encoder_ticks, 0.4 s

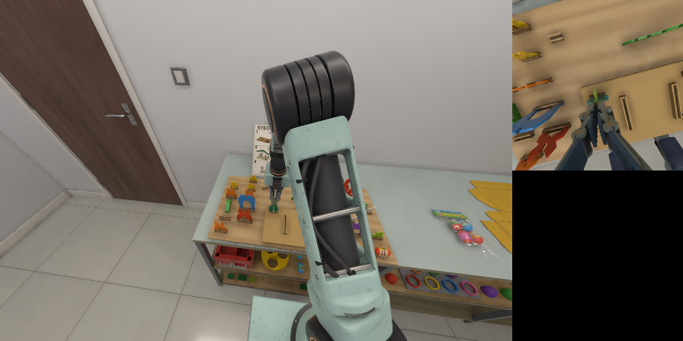R joints -34 33 -23 111 19 39 0, 473 120 124, 1 0 -100, -2 -100 0, 3. Torso joints 353. Base. Camera 2 145 735, 73 9 -68, 12 -99 0
1660,2425,1784,3312,2268,2493,2051,3,353,0,0,2048

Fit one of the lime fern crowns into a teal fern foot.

1667,2438,1793,3314,2275,2478,2045,0,353,0,0,2048
